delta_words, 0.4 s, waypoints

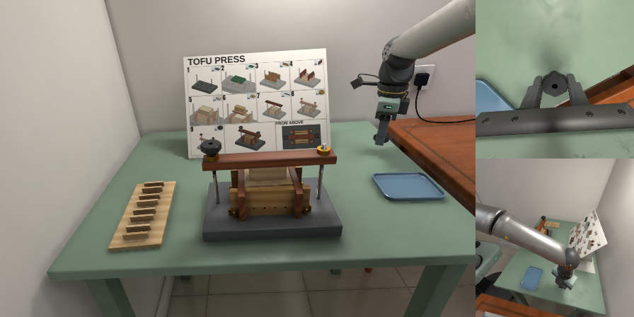R 379 348 679, 0 100 0, 49 0 87, 37. Base. Camera 1156, -3 50 87, 100 6 0

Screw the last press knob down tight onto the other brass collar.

R up 3 near 1 ccw 1 close 10
